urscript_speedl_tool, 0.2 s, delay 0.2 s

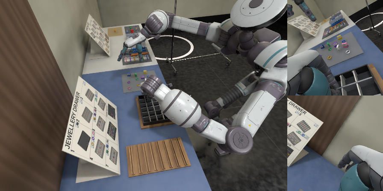R -113 538 925, -23 97 -8, -94 -25 -24, 85, tips 21 -14 152, 21 129 153, 9 55 93. L -11 713 744, 0 100 9, 37 9 -92, 0, tips 22 -49 152, 25 -67 155, 9 -56 78. Base. Camera 742, -4 68 73, 100 5 0

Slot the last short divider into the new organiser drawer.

speedl(in_tool([-0.006, -0.052, 0.010, 0.32, -0.04, 0.25]), a=5) # right
rq_move(71) # right
set_thumb([0.000, 0.000, 0.000]) # right
set_index([0.000, 0.000, 0.000]) # right
set_middle([0.000, 0.000, 0.000]) # right
speedl(in_tool([0.000, 0.000, 0.000, 0.00, 0.00, 0.00]), a=5) # left
rq_move(255) # left
set_thumb([0.000, 0.000, 0.000]) # left
set_index([0.000, 0.000, 0.000]) # left
set_middle([0.000, 0.000, 0.000]) # left
set_base([0.000, 0.000, 0.00])
